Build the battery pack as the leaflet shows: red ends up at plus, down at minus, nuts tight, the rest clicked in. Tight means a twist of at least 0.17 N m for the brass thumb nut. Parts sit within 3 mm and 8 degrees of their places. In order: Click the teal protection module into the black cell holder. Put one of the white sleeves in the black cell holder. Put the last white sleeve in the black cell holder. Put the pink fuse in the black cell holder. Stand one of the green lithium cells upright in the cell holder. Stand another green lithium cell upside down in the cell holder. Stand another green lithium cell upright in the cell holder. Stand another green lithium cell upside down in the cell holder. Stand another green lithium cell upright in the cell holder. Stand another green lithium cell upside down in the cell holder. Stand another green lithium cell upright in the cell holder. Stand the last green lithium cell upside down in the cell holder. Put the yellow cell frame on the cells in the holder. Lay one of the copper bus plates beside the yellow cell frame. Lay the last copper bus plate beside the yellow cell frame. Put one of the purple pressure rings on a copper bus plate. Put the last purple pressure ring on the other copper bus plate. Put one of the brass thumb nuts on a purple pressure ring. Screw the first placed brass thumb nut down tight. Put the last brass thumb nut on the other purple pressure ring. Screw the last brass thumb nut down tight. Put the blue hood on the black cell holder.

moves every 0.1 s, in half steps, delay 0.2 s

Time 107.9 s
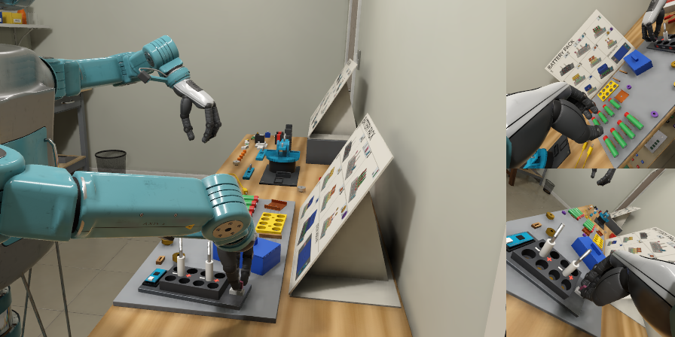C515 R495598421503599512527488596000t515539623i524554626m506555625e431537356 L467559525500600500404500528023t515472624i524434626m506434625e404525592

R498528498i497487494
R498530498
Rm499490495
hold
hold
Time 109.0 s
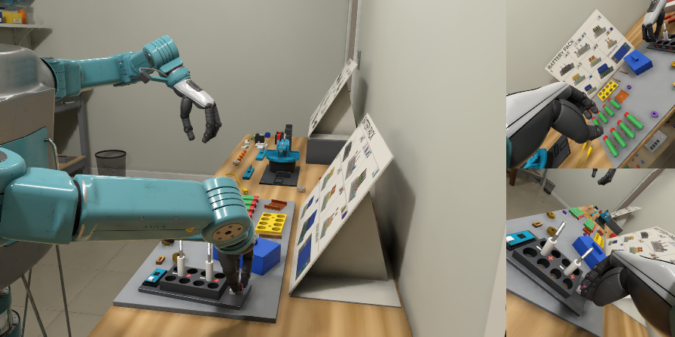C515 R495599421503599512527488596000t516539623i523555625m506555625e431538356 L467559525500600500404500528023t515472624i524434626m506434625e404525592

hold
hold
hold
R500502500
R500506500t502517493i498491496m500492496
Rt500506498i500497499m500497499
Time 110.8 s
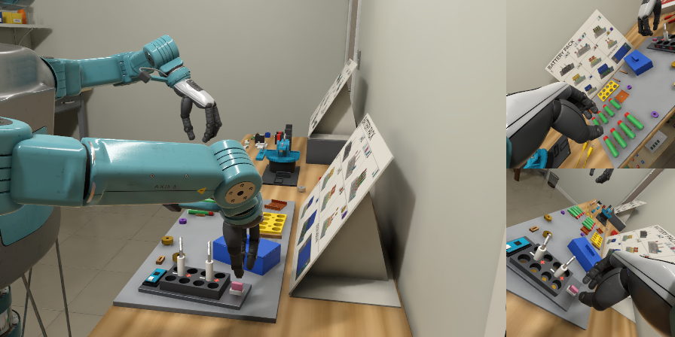C515 R498588419501600502527498596015t515531624i523562625m506562625e433530358 L467558525500600500404500528023t515472624i524434626m506434625e404525592

hold
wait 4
Lt500504501i499494501m500503498
Lt500516502i497481502m499515486
Lt500529501i496471501m499523467
Lt501533498i494470497m500516462
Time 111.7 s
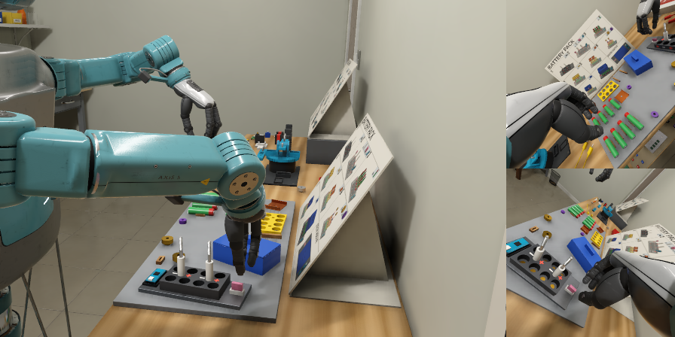C515 R498588418500600500527500596015t515532625i523562625m506562625e434529359 L467559525500600500404500528023t515473624i524434626m506434625e404525592

Lt501525497i494479496m501506470
Li495490497m501501485
Lm501502493
Lm500500495
Lm500499496
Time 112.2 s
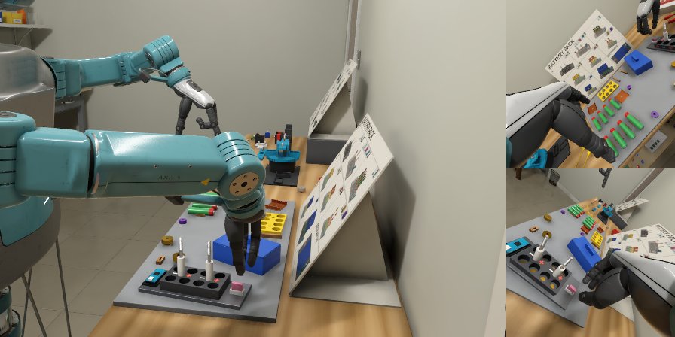C515 R498588418500600500527500596015t515532625i523562625m506562625e434529359 L467559525500600500404500528070t515511623i516396624m506457580e404525592

Rt500495501i500507502m500497498
Rt499482502i498521503m499486486
Rt500468501i497533501m499480467
Rt500465498i493534496m500489460
Rt501473496m501498468
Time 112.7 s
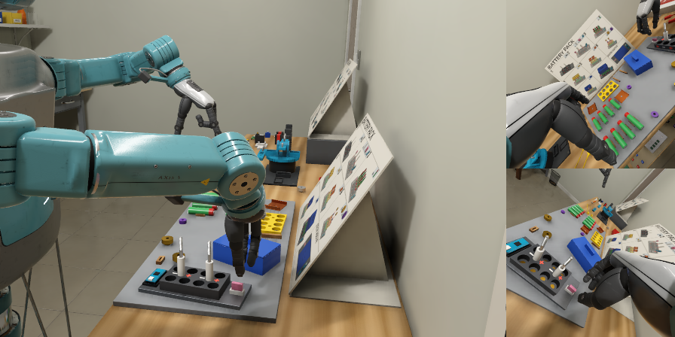C515 R498588418500600500527500596023t515526626i523571628m505556620e434529359 L467559525500600500404500528071t516512623i515396624m506456575e404525592

Ri495510497m501501483
Rm501499492
hold
Rm500500499
hold
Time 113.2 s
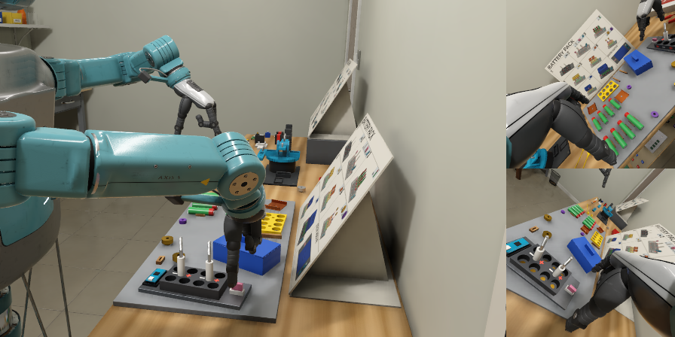C515 R498588418500600500527500596070t515489623i516604624m506544576e434529359 L467559525500600500404500528071t516512623i515396624m506456575e404525592

hold
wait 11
R500492500t500504501i500495501 L503510506498512502500t500495501i500502501
R500482500t500512502i500488502 L507520511497524506500t500489501i500508501
R498474504502500502500t500517501i500484501 L506524515495528505500t500484501i500512501
R495472507501498504500i500487500 L506524513495530505500t499487500i500512500
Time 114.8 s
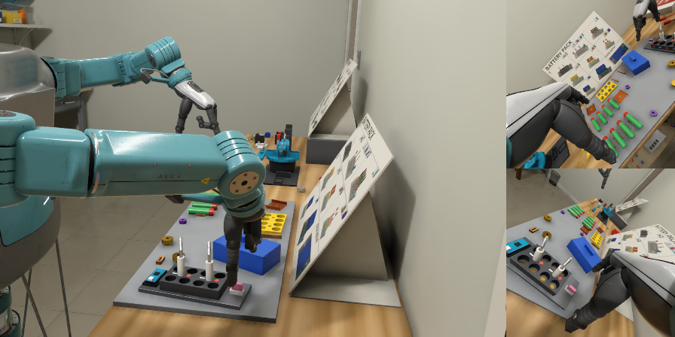C515 R498587418500600500527500596068t516490623i515602625m506544575e434528359 L468560525499600500406499533067t516509624i515398625m506456575e404525592

R492470515505496509500t500511500i500489500 L506526513495530507500t499488500i500511500
R489472525509496511500t500511500i500488500 L506526513495530507500t500487500i500511500
R488476531510494513500t500514500i500487500 L506526513495530507500t500486500i500512500
R486480530512494514500t500512500i500488500 L506524513495530505500t500488500i500511500
R486480530512494514500t500509500i500490500 L507524511495530505500t500491500i500512500
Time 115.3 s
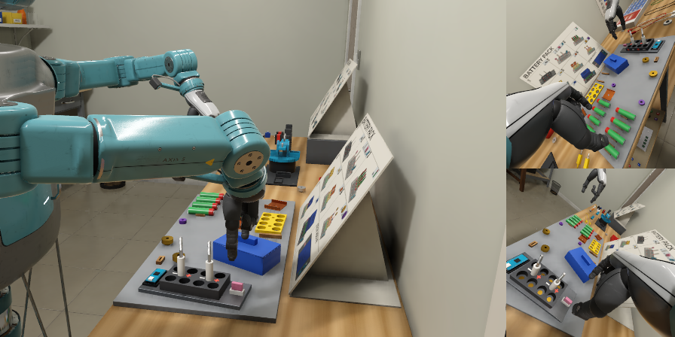C515 R496580423494600505525497597035t516511625i515580625m506544575e435526360 L469566529492600497418495557036t515488624i515417626m506456575e401527593

R486482529510494513500t500508500i500495500 L507524511497530508500t500492500i500511500
R486482529510494513500t500502500i500496500 L506524513497530508500t500498500i500506500
R486486530510494513500t500503500 L506524513495530505500t500497500i500504500
R486486530510496513500t500502499i500496499m500500499 L506524513495530505500t500499499i500503499
R486486530510496513500t500502500i499500500e510500517 L507526511497530508500t501494499i501507498m500500498e526504489
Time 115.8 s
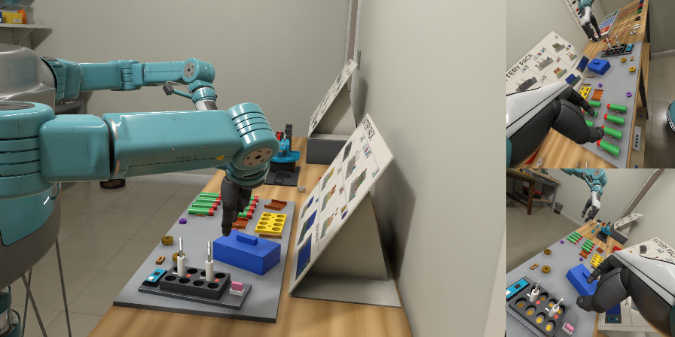C515 R492574431481597514520490597017t515523625i516569625m506544575e437528364 L470573532485599496437494578016t515476624i515432626m506457574e404529592

R486486529510494513500e510500519 L507526511497530508500t501500500i500501500m500500499
R486486529510494513500i500501500e510504519 L506524513497530508500t500496499i500504499
R484486530512494514500m500500501e510508519 L506524513495530507500t500492498i500507498m500500497
R484486530512494516500 L507526511495530505500t499500501i499498501m500500501
R486486530510494513500 L507526511497530506500
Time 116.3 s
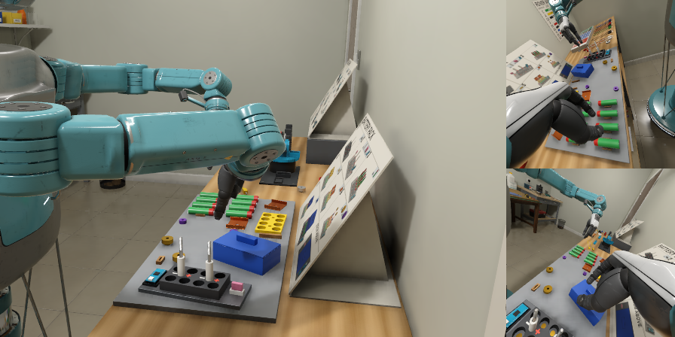C515 R487570439469592522517483597015t516525625i515568625m506544574e440529369 L472579535478597497461494592009t516472623i516437624m506457573e410531589

R486488530510494513500 L507524511497530508500
R486488530510496513500e507522521 L507524511497530508500i500498500
R486490530510496513500e509526523 L506524513497530508500
R486490530510494513500e507524525 L506524513497530506500
R486488530510494513500e507522525 L507526511495530505500
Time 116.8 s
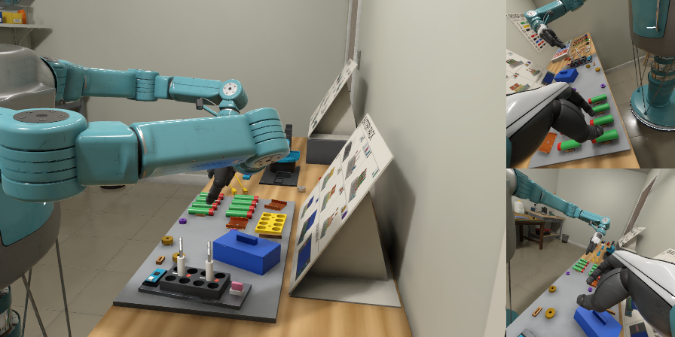C515 R483567447456585529515475596015t516525625i516568625m506544575e442532375 L473586538471596500488496599012t515473625i515434626m506457574e419535583

R486488529510494513500e505518525 L507526511497530508500
R487490527510496513500 L505524511497528508500
R492494515 L503514506499518504500
hold
hold
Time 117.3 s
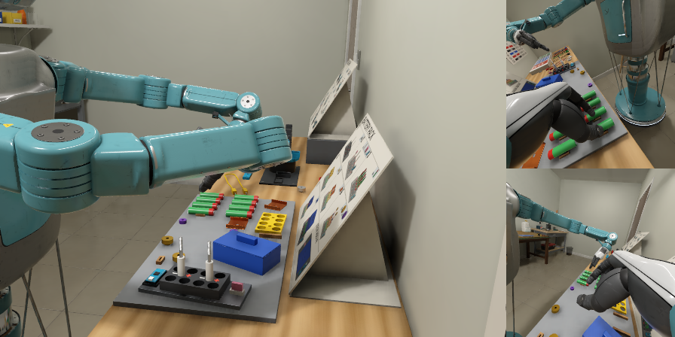C515 R479564454445577534514468594015t516525625i516568625m506544575e443537381 L474592541466594505514500599012t515473625i515434625m506457574e428539575

L500500500
hold
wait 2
L484520498498498500500
L469538494498496500500
L468542496498496500500
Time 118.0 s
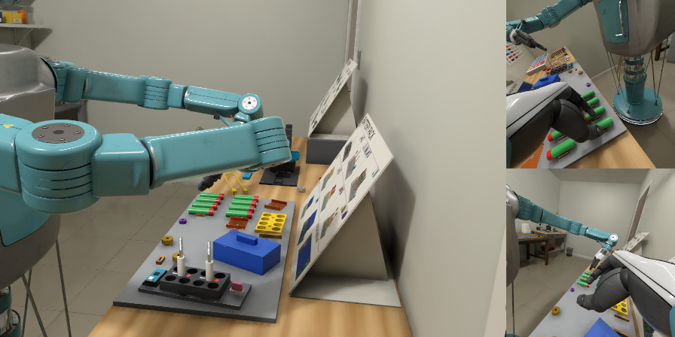C515 R479564455445577534514468594015t516525625i516568625m506544575e443537381 L475592542466594506515499599012t515473625i515434625m506457574e429539573

L480532499
L490526501500498500500
L494518499
L496510499
hold
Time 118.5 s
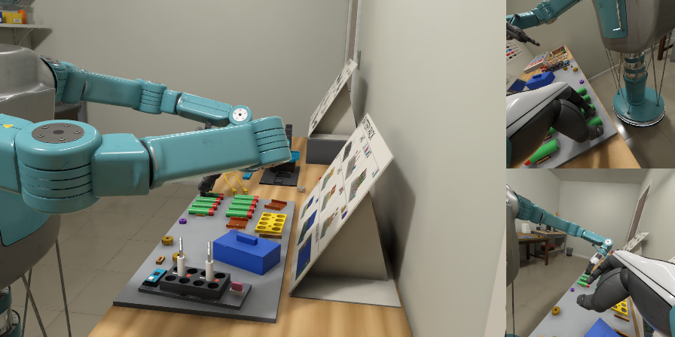C515 R479564455445577534514468594015t516525625i516568625m506544575e443537381 L469601541466594504512500599012t515473625i515434625m506457574e424543577

hold
Lt500493500i500505500
hold
Lt500493500i500505500
Lt500493499i500504500
L500502500i501504499
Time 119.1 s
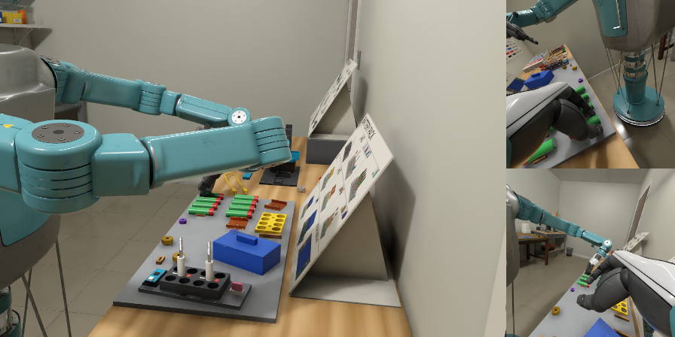C515 R479564455445577534514468594015t516525625i516568625m506544575e443537381 L468602541466594504512500599007t515469625i515437626m506457574e424543577

Lt501490497i502509497m500500498
Lt501485495i502514495m500500497
Lm500500497
Lt501484495i502514496m500500497
Lm500500497
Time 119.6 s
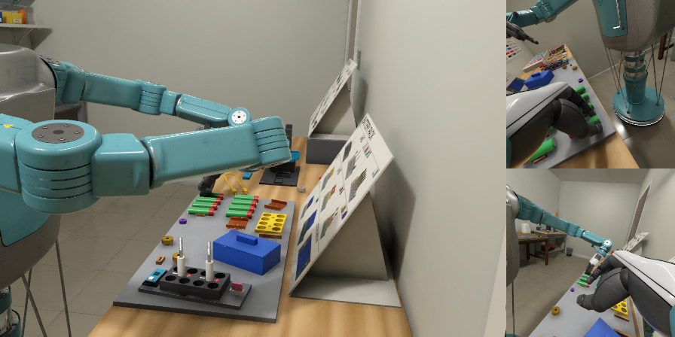C515 R479564455445577534514468594015t516525625i516568625m506544575e443537381 L468602541466594504512500599004t515467625i516439625m506456572e424543577

L500494500m500500497
L500482500
L500456500t501487496i502512496m500500497
L500430498t501491497i501508497m500500497
L497424475497504494500t501492498i501507498m500500497
